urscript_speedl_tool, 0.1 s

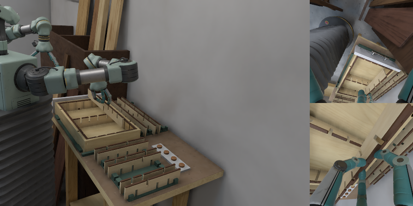R -233 571 1388, 22 97 14, 80 -26 54, 32, tips 0 3 141, 29 19 147, -29 19 148. L -617 450 1577, 0 100 0, 0 0 100, 142, tips 0 109 127, 95 -55 129, -95 -55 129. Base. Camera 715, 4 37 93, 99 -11 0

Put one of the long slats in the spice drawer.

speedl(in_tool([-0.004, -0.079, -0.003, 0.04, -0.01, 0.00]), a=5) # right
rq_move(202) # right
set_thumb([0.000, 0.000, 0.000]) # right
set_index([0.000, 0.000, 0.000]) # right
set_middle([0.000, 0.000, 0.000]) # right
speedl(in_tool([0.000, 0.000, 0.000, 0.00, 0.00, 0.00]), a=5) # left
rq_move(0) # left
set_thumb([0.000, 0.000, 0.000]) # left
set_index([0.000, 0.000, 0.000]) # left
set_middle([0.000, 0.000, 0.000]) # left
set_base([0.000, 0.000, 0.00])
